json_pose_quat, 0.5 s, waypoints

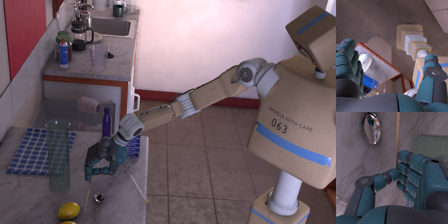R 501 -579 63, 35 -34 -87, 62 -62 49, 0, tips 0 5 170, 43 24 185, 14 24 185, -14 24 185, -43 24 185. L 281 337 547, 0 0 -100, 0 -100 0, 156, tips 0 97 180, 43 -93 183, 14 -93 183, -14 -93 183, -43 -93 183. Camera 1377 522 1166, -66 -57 -50, -69 71 10
{"right": {"position": [0.501, -0.579, 0.063], "rotation": [0.231, 0.894, 0.372, 0.097], "gripper": 0.000, "thumb": [0.000, 0.005, 0.170], "index": [0.043, 0.024, 0.185], "middle": [0.014, 0.024, 0.185], "ring": [-0.014, 0.024, 0.185], "little": [-0.043, 0.024, 0.185]}, "left": {"position": [0.281, 0.337, 0.547], "rotation": [0.002, -1.000, 0.001, 0.001], "gripper": 0.156, "thumb": [0.000, 0.097, 0.180], "index": [0.043, -0.093, 0.183], "middle": [0.014, -0.093, 0.183], "ring": [-0.014, -0.093, 0.183], "little": [-0.043, -0.093, 0.183]}}

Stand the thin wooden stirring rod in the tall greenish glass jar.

{"right": {"position": [0.503, -0.579, 0.063], "thumb": [0.000, 0.006, 0.169], "index": [0.043, 0.022, 0.184], "middle": [0.014, 0.022, 0.184], "ring": [-0.014, 0.022, 0.184], "little": [-0.043, 0.023, 0.185]}, "left": {"position": [0.280, 0.337, 0.547]}}
